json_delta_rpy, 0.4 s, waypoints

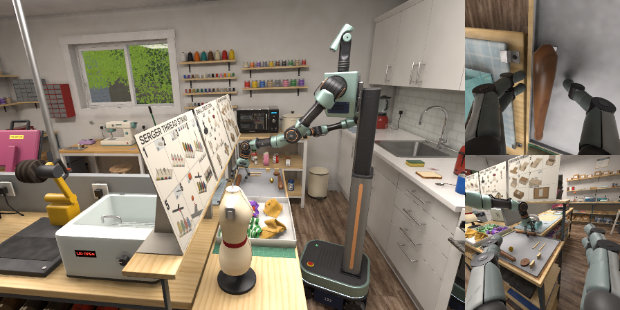R 391 -190 261, 64 77 0, 77 -64 0, 126, tips 0 -75 146, 12 74 147, -12 74 147. L 624 269 40, 24 9 -97, -88 -39 -26, 60, tips 0 42 146, 12 -35 147, -12 -35 147. Base. Camera -122 1671 692, 47 -83 -29, -88 -48 -4

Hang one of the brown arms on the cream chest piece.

{"right": {"position": {"x": -0.2, "y": 0.0, "z": 0.1}, "thumb": {"thumb_x": 0.0, "thumb_y": 0.1, "thumb_z": 0.0}, "index": {"index_x": 0.0, "index_y": -0.1, "index_z": 0.0}, "middle": {"middle_x": 0.0, "middle_y": -0.1, "middle_z": 0.0}}, "left": {"position": {"x": -0.4, "y": -0.1, "z": 0.1}, "grip": 0.38, "thumb": {"thumb_x": 0.0, "thumb_y": -9.7, "thumb_z": -0.6}, "index": {"index_x": 0.0, "index_y": 5.5, "index_z": -0.5}, "middle": {"middle_x": 0.0, "middle_y": 6.0, "middle_z": -0.5}}, "base": {"forward": -0.1, "left": 0.1, "turn_left": 0.0}}
